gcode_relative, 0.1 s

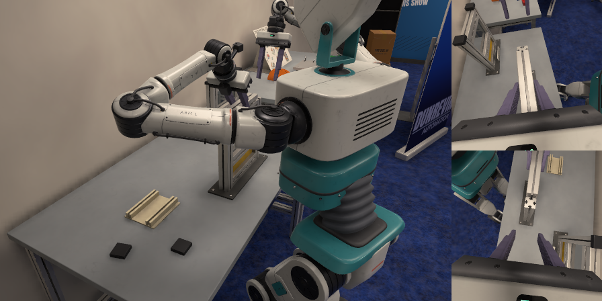R 481 -158 321, -16 32 -93, 90 43 0, 60. L 375 64 283, 26 -53 -81, -90 -43 0, 38. Base. Camera -417 710 682, 70 -52 -49, -60 -80 -1

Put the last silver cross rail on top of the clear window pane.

T2 G91 G1 X0.3 Y-0.2 Z-9.3 A0.0 B0.0 C0.0 S27.9
